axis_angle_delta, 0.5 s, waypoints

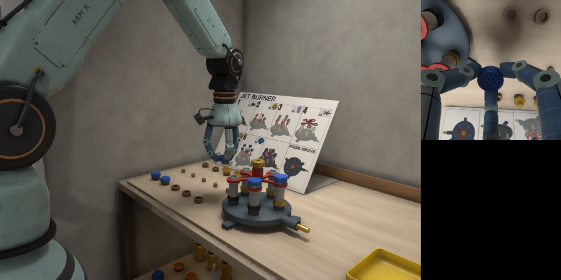R 480 79 135, -1 0 -100, 45 89 -1, 26, tips 0 -21 146, 17 10 146, -19 12 146. Camera -91 -538 379, 63 74 -23, 76 -65 0

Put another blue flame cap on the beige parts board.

position: -4.8 11.5 -6.5; rotation: -0.17 0.99 0.02 0.1; gripper: 1.1; thumb: 0.0 1.1 -0.5; index: -1.2 -0.8 -0.7; middle: 1.4 -0.9 -0.7
